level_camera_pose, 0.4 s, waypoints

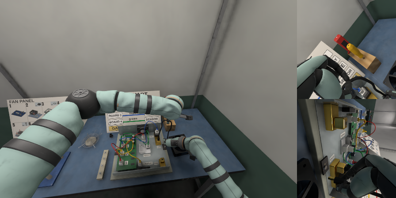R 115 572 372, -10 67 73, -99 -3 -10, 1, tips 13 29 104, 14 48 105, 5 37 56. L 101 407 380, 0 100 0, -4 0 -100, 0, tips 15 -32 91, 16 -46 92, 5 -37 53. Base. Camera 644, 0 57 82, 100 0 0
R529643343490567573401497490001t500500500i500500500m500500500 L525602345500600500496500400000t500500500i500500500m500500500 B500500500

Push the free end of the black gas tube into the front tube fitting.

R528641334490567573401497490000t501511497i502489496m500500498 L523601341500600500451500413000t501493496i501507496
